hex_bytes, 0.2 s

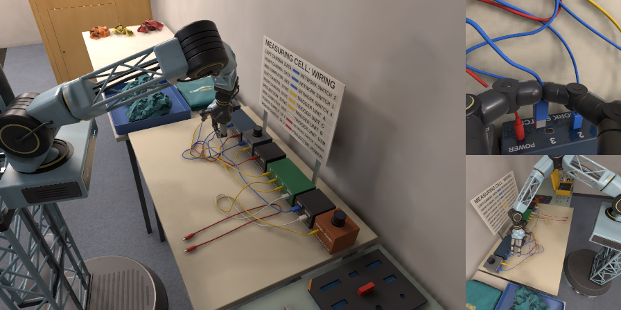R -66 842 1243, -17 97 20, -38 -25 89, 0, tips 0 -13 158, 30 97 175, 0 7 161, -30 97 175. Base. Camera 909, 1 62 79, 100 -1 0

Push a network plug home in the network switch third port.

7DD81D8217F37FA7E5FFF800800800800800800800800800800800800800800800
